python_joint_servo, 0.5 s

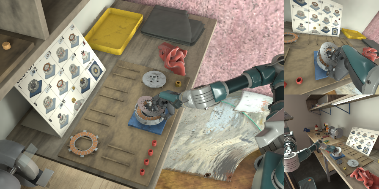R joints 115 91 -121 134 -141 60 -83, 480 -307 75, 33 22 -92, 82 -54 16, 10, tips 17 28 106, 18 63 108, 7 44 70, -10 41 62, -22 40 56. Torso joints 624. Base. Camera 246 503 1084, 24 -64 -73, -94 -35 0
arm.servo_j([2.004, 1.587, -2.120, 2.330, -2.465, 1.043, -1.452])
arm.gripper.move(0.010)
arm.move_thumb(0.017, 0.028, 0.106)
arm.move_index(0.018, 0.063, 0.108)
arm.move_middle(0.007, 0.044, 0.070)
arm.move_ring(-0.010, 0.041, 0.062)
arm.move_little(-0.022, 0.040, 0.056)
torso.move(0.624)
base.move(0.000, 0.000, 0.000)

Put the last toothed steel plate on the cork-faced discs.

arm.servo_j([1.999, 1.588, -2.123, 2.327, -2.472, 1.036, -1.450])
arm.gripper.move(0.014)
arm.move_thumb(0.016, 0.025, 0.106)
arm.move_index(0.017, 0.065, 0.108)
arm.move_little(-0.021, 0.040, 0.056)
